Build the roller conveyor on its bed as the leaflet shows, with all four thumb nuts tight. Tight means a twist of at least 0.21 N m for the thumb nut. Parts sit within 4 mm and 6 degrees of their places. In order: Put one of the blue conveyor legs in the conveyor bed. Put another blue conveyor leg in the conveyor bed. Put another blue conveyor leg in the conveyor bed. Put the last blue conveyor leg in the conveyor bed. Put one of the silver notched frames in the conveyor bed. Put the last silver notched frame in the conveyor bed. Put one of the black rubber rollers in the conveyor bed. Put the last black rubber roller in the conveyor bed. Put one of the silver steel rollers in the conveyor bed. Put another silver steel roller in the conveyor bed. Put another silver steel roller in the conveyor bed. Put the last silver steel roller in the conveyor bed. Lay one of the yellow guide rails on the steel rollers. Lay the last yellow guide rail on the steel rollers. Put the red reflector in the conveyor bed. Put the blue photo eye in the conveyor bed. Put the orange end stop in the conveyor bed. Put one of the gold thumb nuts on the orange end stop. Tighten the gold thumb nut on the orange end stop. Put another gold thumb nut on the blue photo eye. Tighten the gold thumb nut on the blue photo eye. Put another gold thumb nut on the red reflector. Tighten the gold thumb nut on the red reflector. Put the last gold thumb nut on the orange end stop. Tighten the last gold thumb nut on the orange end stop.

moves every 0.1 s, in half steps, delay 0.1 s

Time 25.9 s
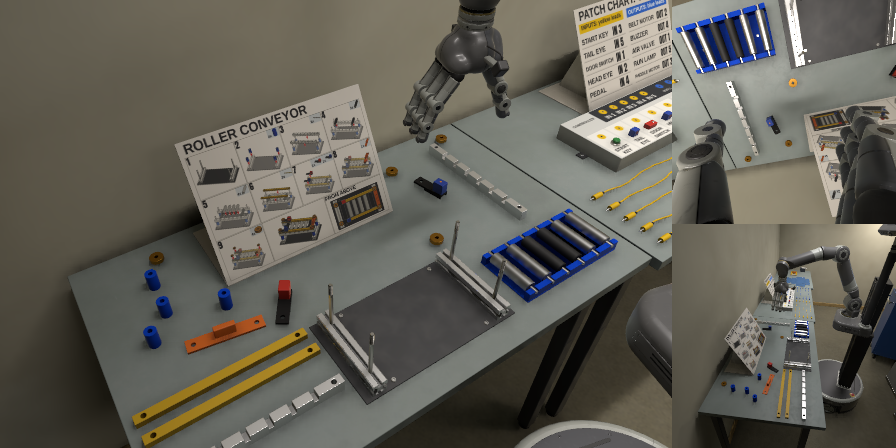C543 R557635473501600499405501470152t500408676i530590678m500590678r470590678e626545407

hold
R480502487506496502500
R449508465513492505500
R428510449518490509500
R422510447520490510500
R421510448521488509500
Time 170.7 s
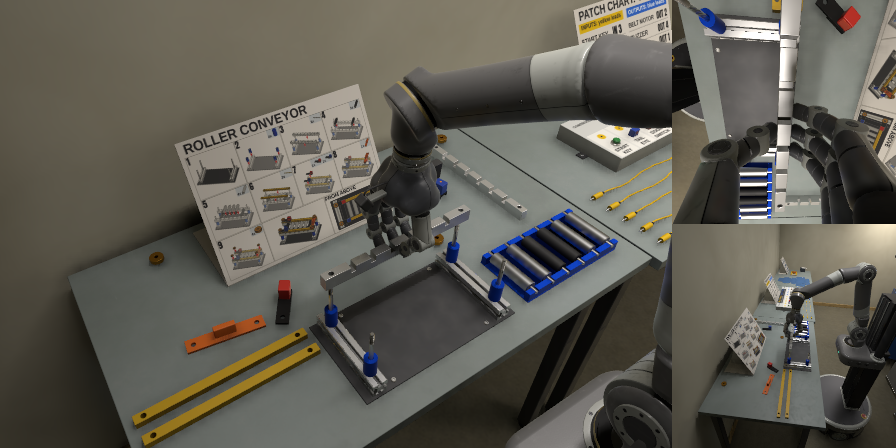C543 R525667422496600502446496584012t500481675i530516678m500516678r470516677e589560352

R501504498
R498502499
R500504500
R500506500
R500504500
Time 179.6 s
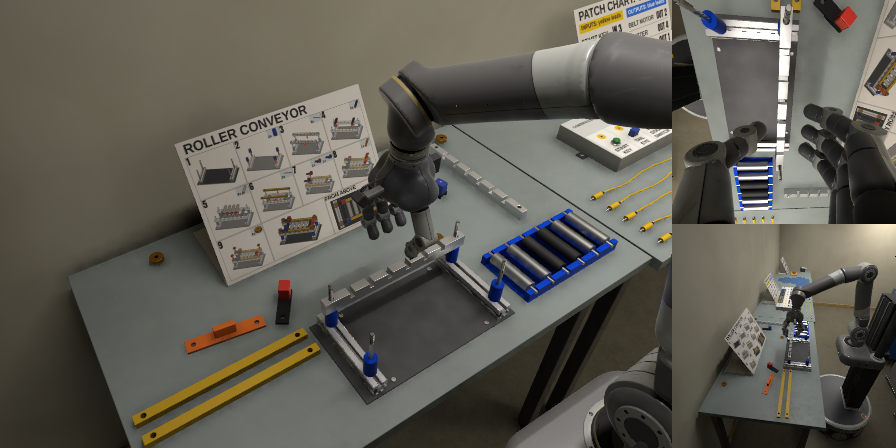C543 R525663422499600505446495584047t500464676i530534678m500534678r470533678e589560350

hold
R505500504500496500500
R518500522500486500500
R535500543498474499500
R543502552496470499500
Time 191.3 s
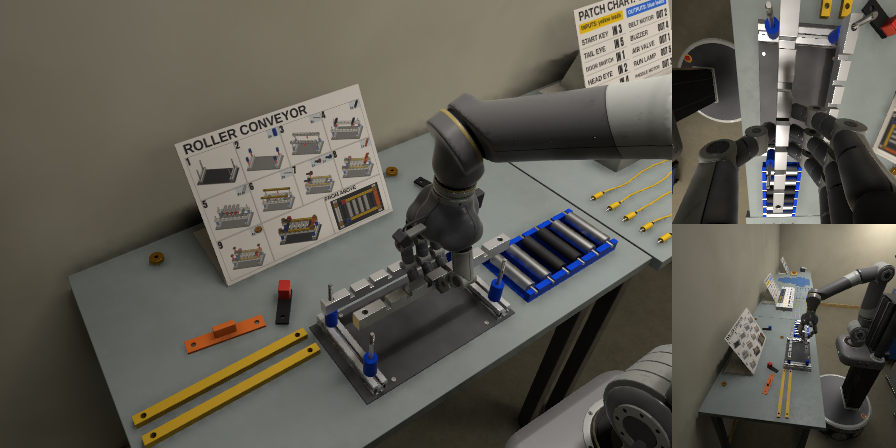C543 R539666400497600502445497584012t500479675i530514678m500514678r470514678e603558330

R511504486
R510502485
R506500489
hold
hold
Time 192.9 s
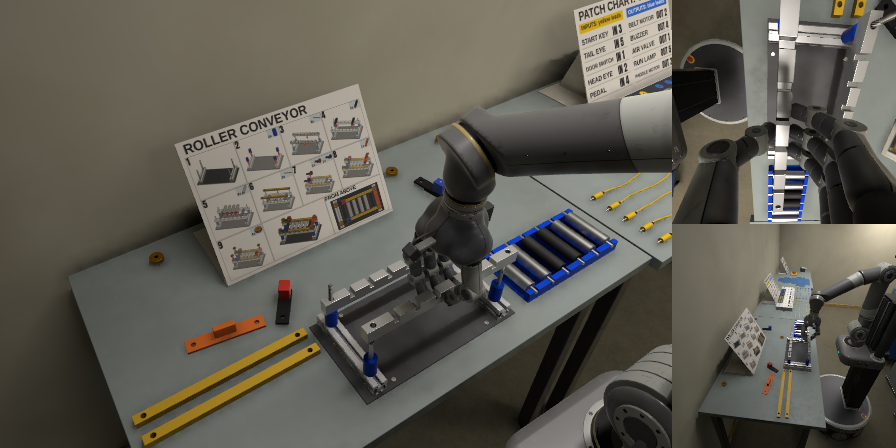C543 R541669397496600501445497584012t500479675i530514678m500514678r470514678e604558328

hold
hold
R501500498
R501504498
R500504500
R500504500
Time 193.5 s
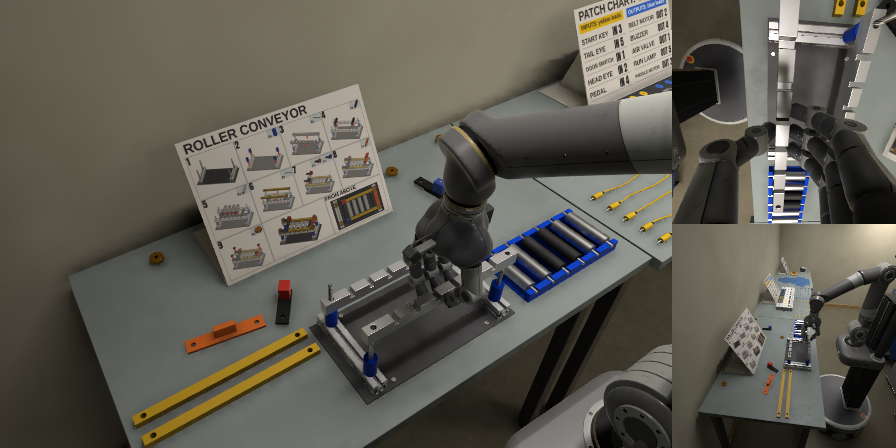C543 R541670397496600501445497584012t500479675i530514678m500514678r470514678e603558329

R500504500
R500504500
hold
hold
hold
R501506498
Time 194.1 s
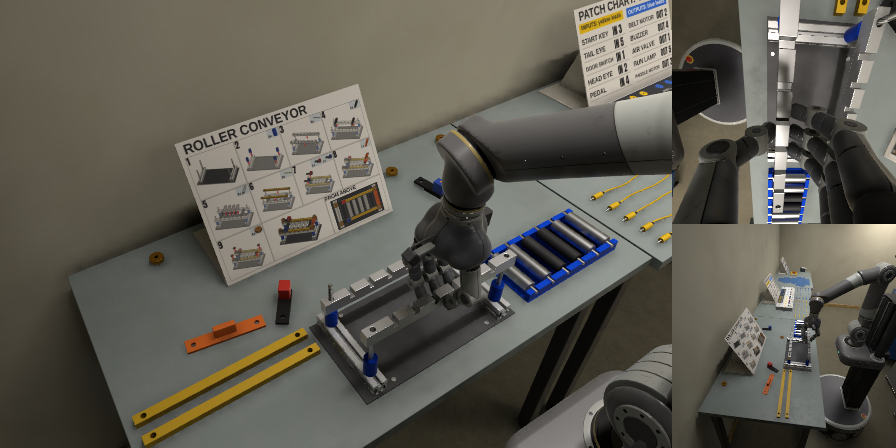C543 R541671397496600501445497584012t500479675i530514678m500514678r470514678e603558329

R501516498
R498518499
R498516499
R501516498
R501518498
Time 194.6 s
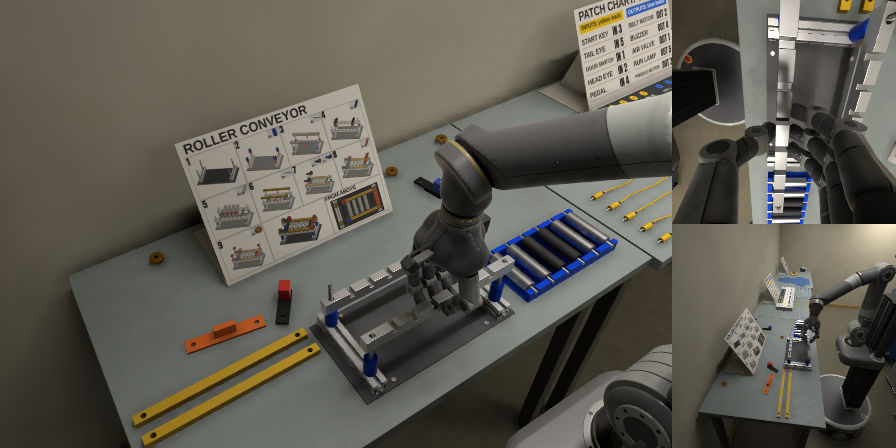C543 R541676397496600501445497584012t500479675i530514678m500514678r470514678e601558332

R501518498
R501518498
R501516498
R501516498
R501512498
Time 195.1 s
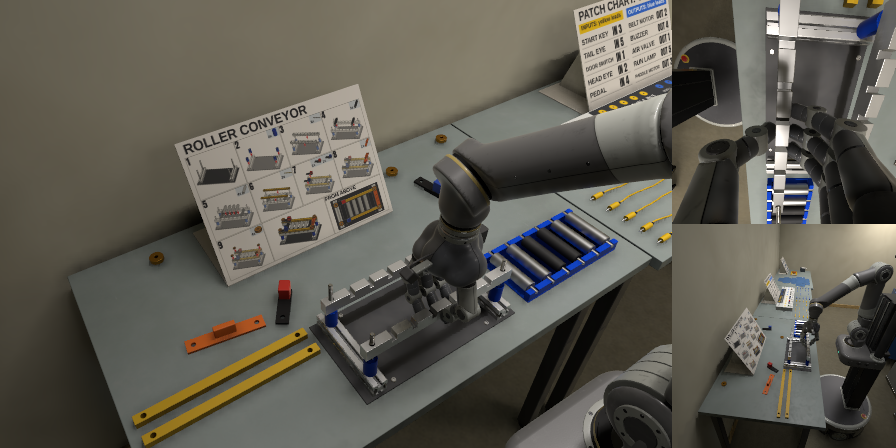C543 R541681397496600501445497584012t500479675i530514678m500514678r470514678e600558334

R501508498
R501506498
R502506501
hold
R501502498t500520492i500489496m500486494r500488495
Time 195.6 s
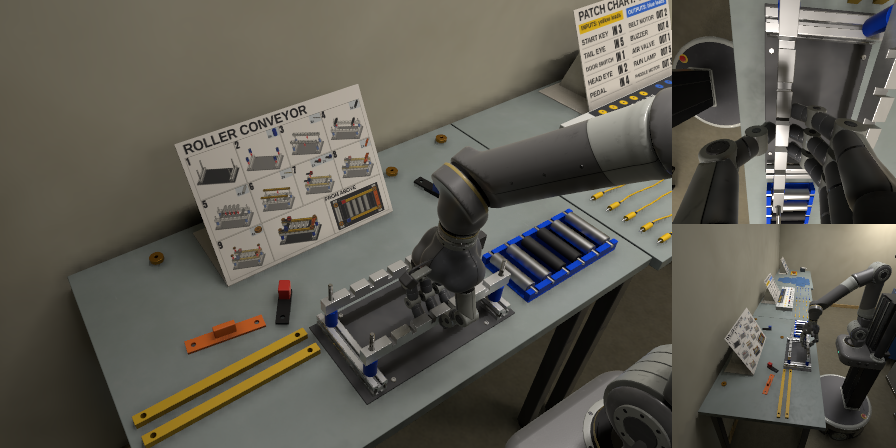C543 R541684397496600501445497584012t500479675i530514678m500514678r470514678e599558336

Rt500507498i500496499m500495499r500496499
Rt500499500i500501500m500501500r500501500
Rt500498500i500502500m500502500r500502500
Rt500497500i500503500m500503500r500503500
Rt500496500i500504500m500504500r500504500
Rt500488500i500514500m500515500r500515500
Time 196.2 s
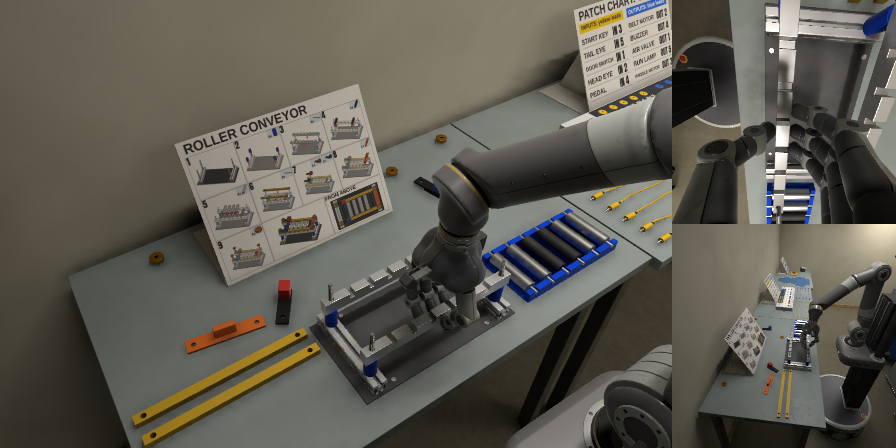C543 R541684396496600501445497584018t500476676i530518678m500517678r470517678e599558336

Rt500487500i500516500m500517500r500516500
Rt500491500m500513500
hold
hold
hold
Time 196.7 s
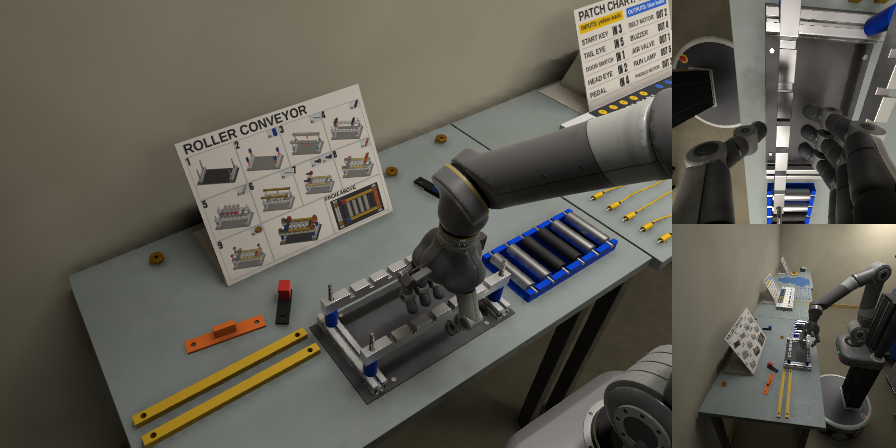C543 R541684396496600501445497584047t500464676i530534678m500534679r470534678e599558336

hold
hold
R502464501
R500426503
R500412500
R499422502
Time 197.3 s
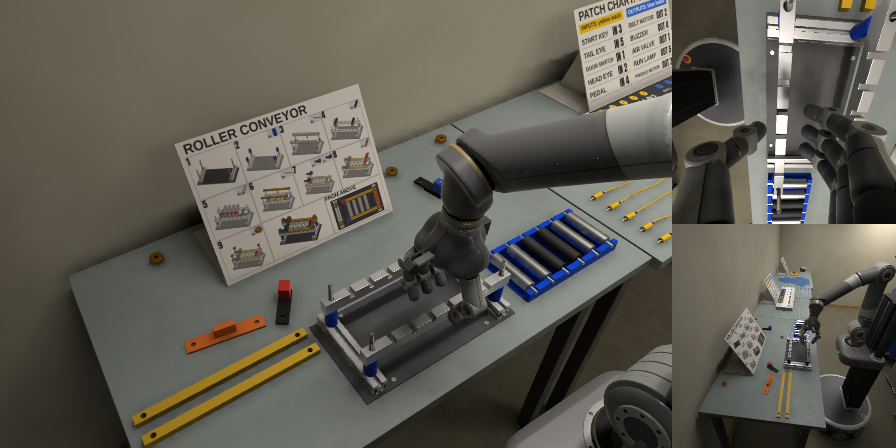C543 R541671396496600502446496584047t500464676i530534678m500534679r470534678e603558329

R499452502
hold
hold
hold
R522498517498486499500t500505500i500496500m500495500r500496500
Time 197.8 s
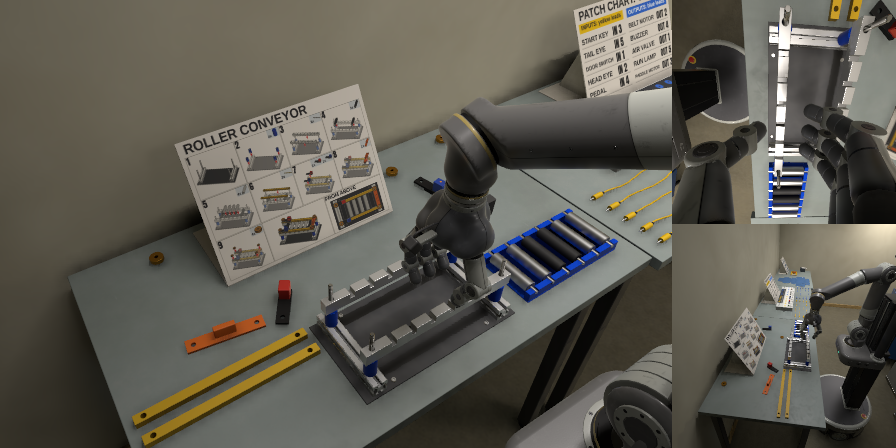C543 R541665397496600501446497584047t500464676i530534678m500534678r470534678e605558327

R546496536498472499500i500495500m500494500r500495500
R555498540498468499500t500505500i500495500m500494500r500495500
R554498538500468497500t500505500i500495500m500494500r500495500
R553498539498468496500t500505500i500495500r500495500
R552496541498468496500t500504499i500498500m500497499r500498500
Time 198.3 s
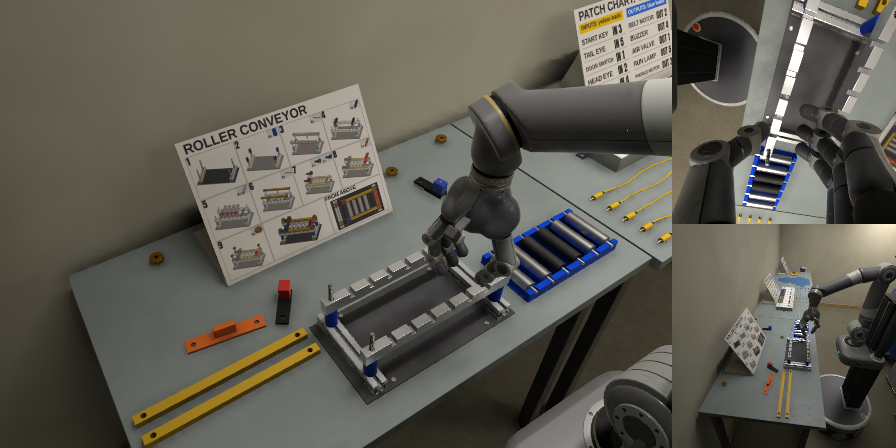C543 R555665407498600499423499564032t500471676i530527678m500526678r470527678e605558329

R552496538500468497500t500510497i500495499m500494498r500495499
R550496537500468497500t500503500i500499500m500498500r500499500
R547502537500466497500t500506498i500496499m500496499r500496499
R544508537500464497500t500497502i500500501m500502501r500501501
R543508536501464498500t500496501
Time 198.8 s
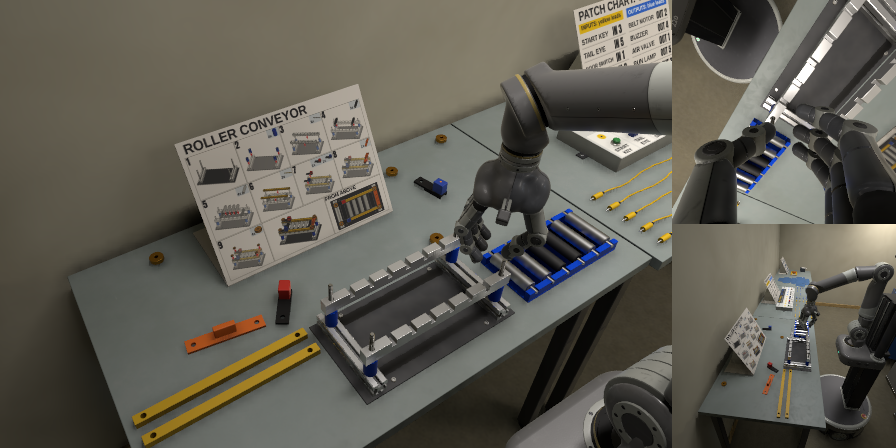C543 R569665417500600497407501536022t500477675i530523678m500522677r470523678e604558334

R542506538501464498500
R540506536501464498500
R541508535500466500500t500499500
R542508533500466500500
R543508536501464498500
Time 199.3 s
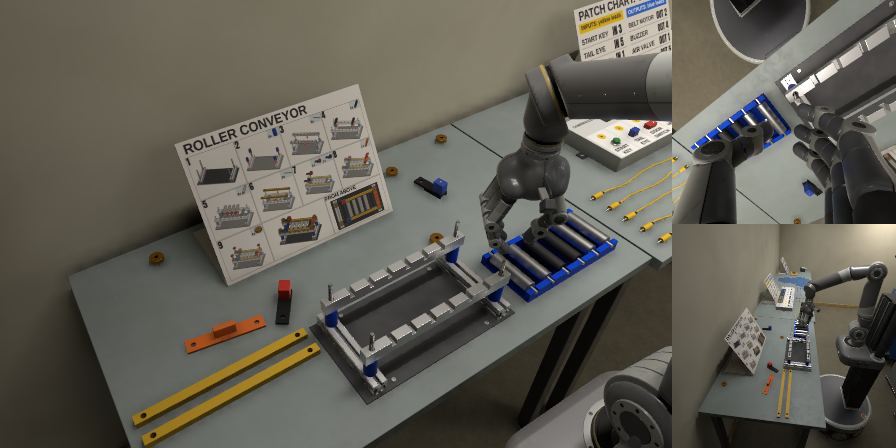C543 R581667427501600498400501502028t500473676i530524679m500524678r470525679e601558340

R543508536501464498500
R541508535502464501500
R542508533502464501500
R542508533501466498500
R542508533501466498500
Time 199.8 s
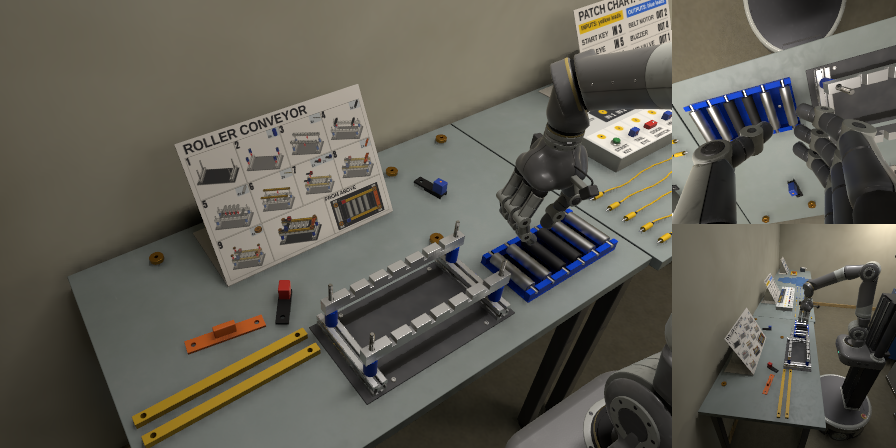C543 R593669437501600498405501468028t500473676i530524679m500524678r470525679e599559348

R540510534500466500500
R533524529499476502500
R524538524499488502500
R522544520500492503500
R522544517500492503500
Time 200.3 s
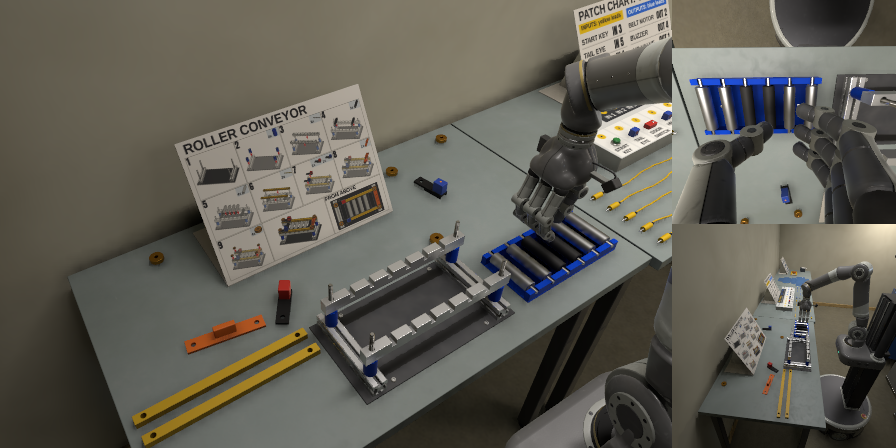C543 R601677444500600497414499449028t500473676i530524679m500524678r470525679e597561360

R522544517500494503500
R518540516500494503500
R511524509499496502500
R503508502
hold
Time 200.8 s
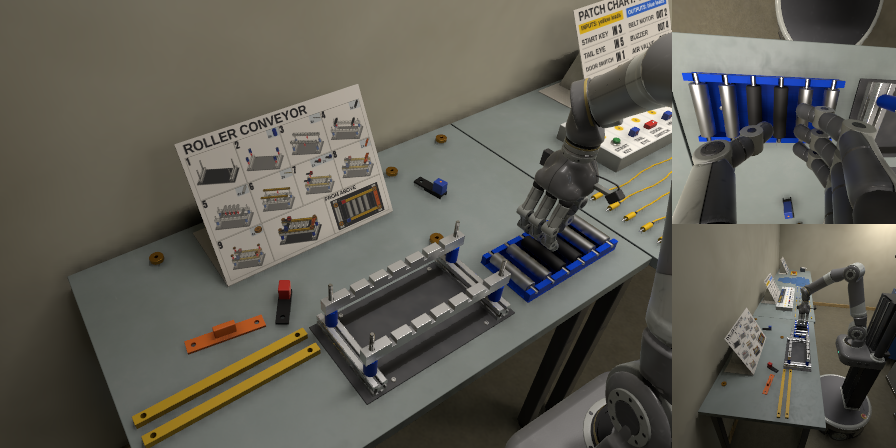C543 R605685448498600496416496446028t500473676i530524679m500524678r470525679e596564368

hold
R514504508i500499499m500499500r500499499
R530510516t500503499i500497499m500498499r500497499
R535516520502500501500t500502500i500499500m500499500r500498500
R534516519t500503500i500498500m500498500r500498500
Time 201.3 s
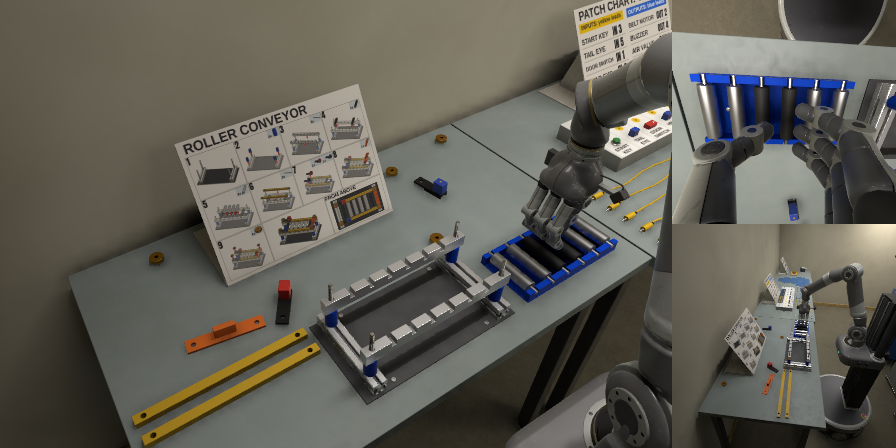C543 R610687451498600497416496446025t500475675i530523678m500523678r470523678e597565371

R532514517t500506498i500496499m500496499r500496499
R529514518t500500501i500501500m500500501r500501500
R520518510500500500500i500501500m500501500r500501500
R506520502
R499520502t500499500m500501500
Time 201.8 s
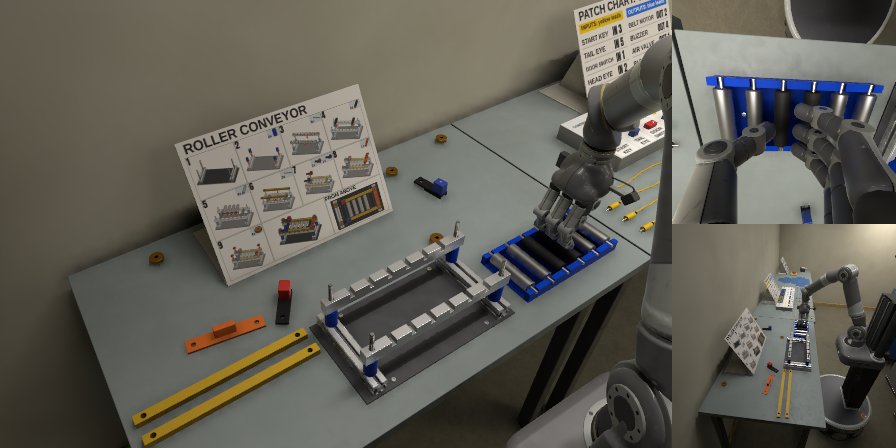C543 R616692454497600497416496445024t500475676i530522678m500522678r470522678e598568377

R497518500
R500512500
hold
hold
hold
R498504499
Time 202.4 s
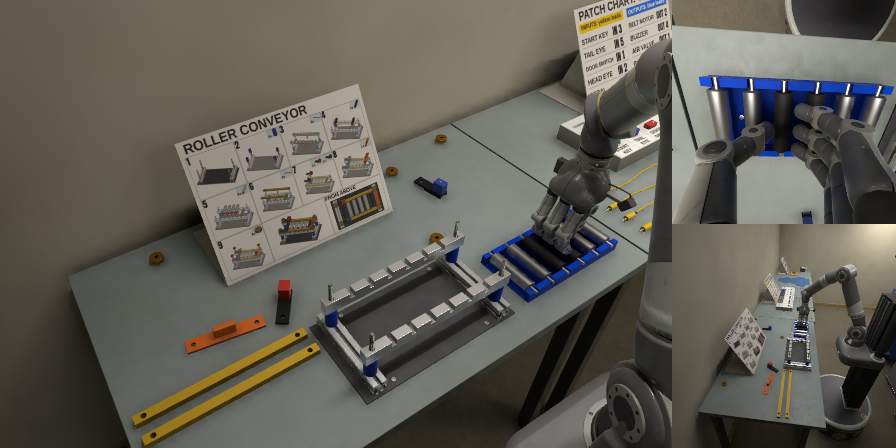C543 R616695454498600497416496446024t500475676i530522678m500523678r470522678e598568379

R500508497
R501510498
R502510501
R500510503
R499510502
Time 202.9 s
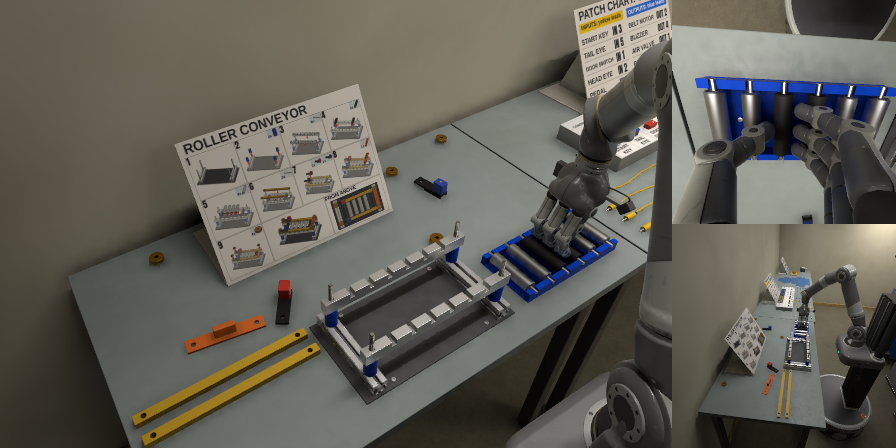C543 R616697454498600497416496446024t500475676i530522678m500523678r470522678e598569380

hold
hold
hold
Rt500504500i500496500m500495500r500496500
hold
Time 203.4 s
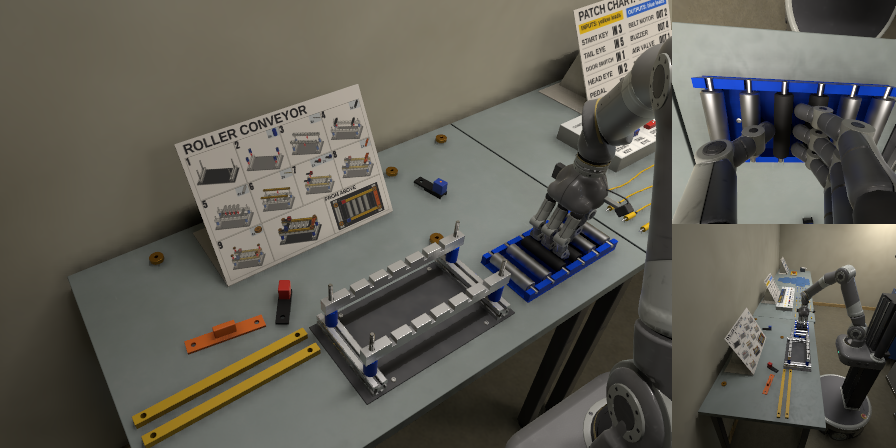C543 R616698454498600497416496446023t500476676i530521678m500522678r470522678e598569381

Rt500504500i500496500m500495500r500496500
Rt500499500i500496500m500495500r500496500
Ri500496500m500495500r500496500
Ri500496500m500500499r500496500
Ri500501500r500499500
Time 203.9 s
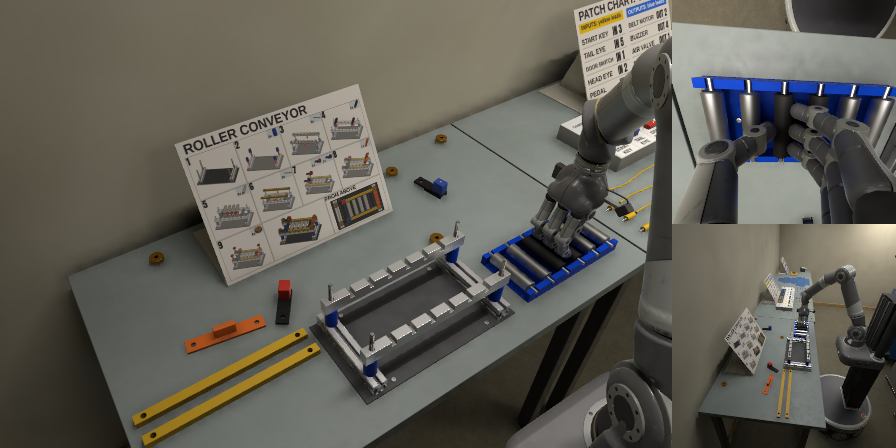C543 R616698454498600497416496446016t500477676i530516678m500516678r470516678e598569380

Rt500506498i500499499m500496498r500499499
Rm500496499
Rt500505499m500496500
Ri500498499r500498499
hold
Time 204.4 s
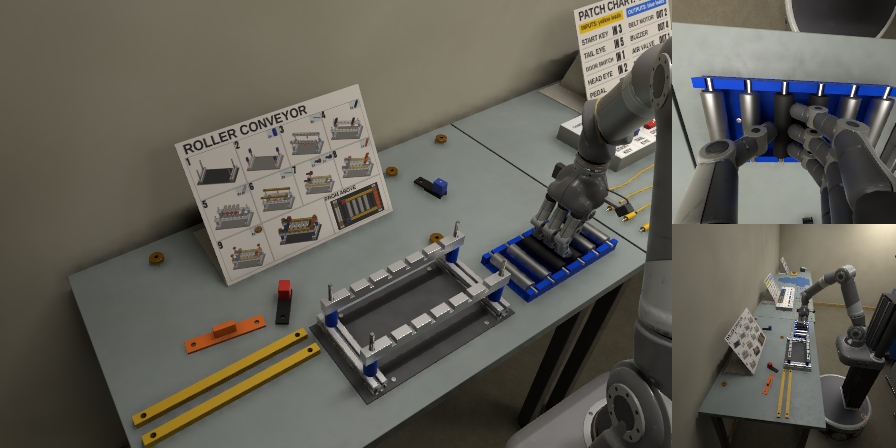C543 R616698454498600497416496446014t500479675i530516678m500516678r470516677e598569381

R500498500t500503499
R501496498i500498500r500498500
R503496500m500496499
R500496500
R500498500t500502499
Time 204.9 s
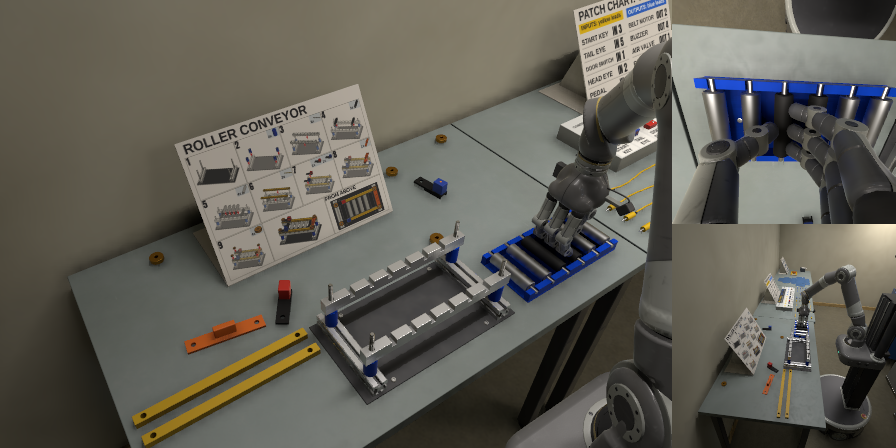C543 R616697454498600497416496446010t500481675i530514677m500514678r470514677e598569380

Rt500502500i500499500
hold
hold
Rt500502500i500499500m500498499r500499500
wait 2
Rt500501500m500499500
Rt500499500i500501500m500501500r500501500
Rt500498500i500502500m500502500r500502500
Rt500497500i500503500m500503500r500504500
Rt500495500i500504500m500504500r500505500
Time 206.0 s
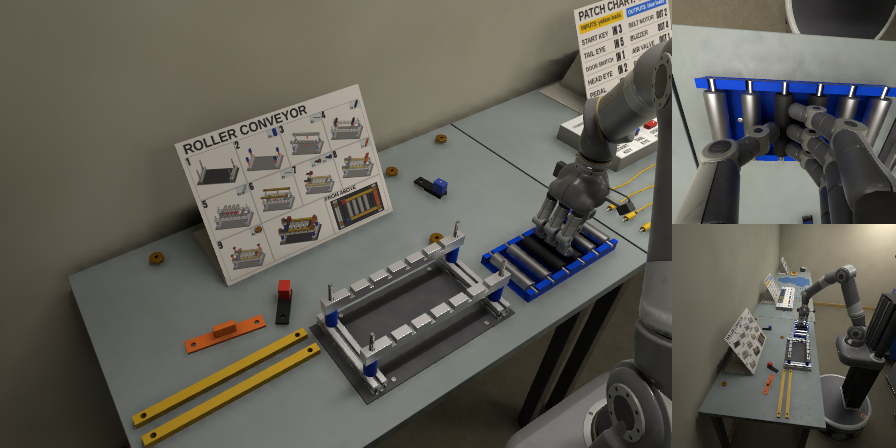C543 R616697454498600497416496446010t500481675i530515677m500515678r470515677e598569380

Rt500494500i500507500m500508500r500507500
hold
Rt500497501i500505501m500506501r500504501
Rt500498501
hold
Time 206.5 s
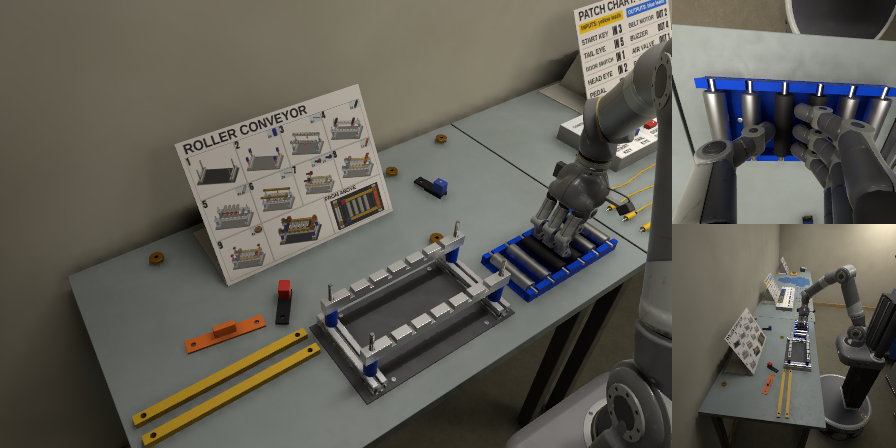C543 R616697454498600497416496446025t500475676i530523678m500523678r470523678e598569380

Ri500501500r500501500
R500504500
R500506500
R500506500
R500504500
R500506500
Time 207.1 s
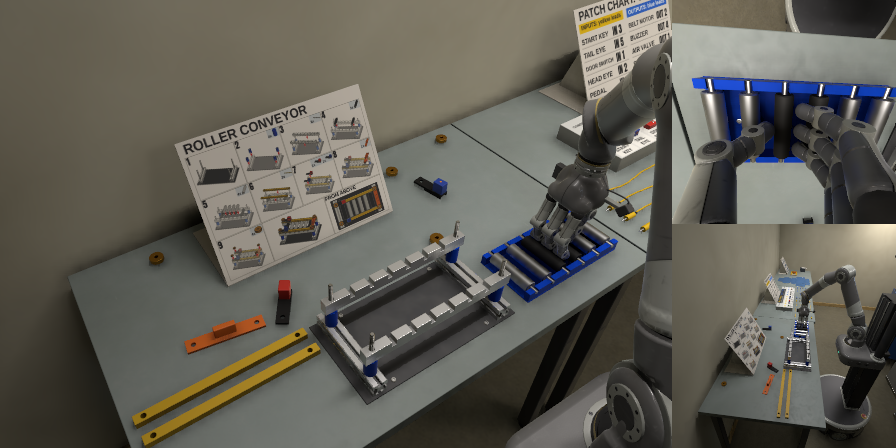C543 R616698454498600497416496446025t500475676i530523678m500523678r470523678e598569381

R502506501t500499500
R502506501
hold
R500504500t500497501
Rm500501500
